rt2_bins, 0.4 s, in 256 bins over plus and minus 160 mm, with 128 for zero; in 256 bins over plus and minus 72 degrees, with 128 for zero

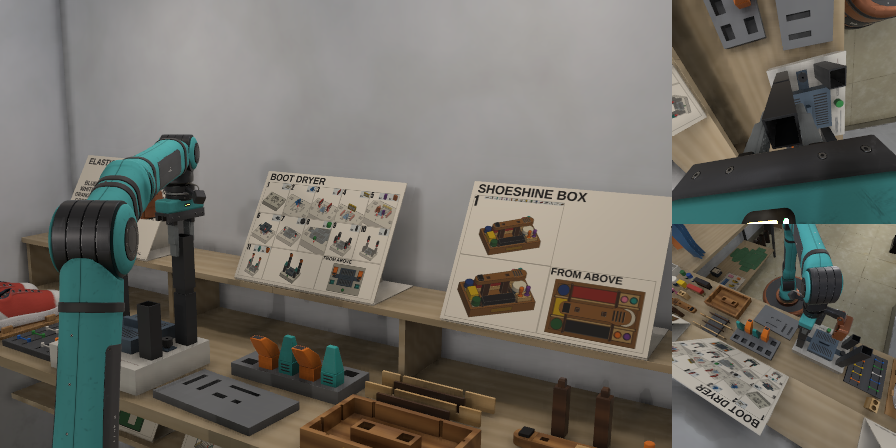R 743 156 1070, 0 0 -100, -94 33 0, 33. Camera -790 -626 1461, 95 25 -19, 26 -97 0

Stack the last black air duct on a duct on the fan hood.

0 128 127 120 128 128 128 255
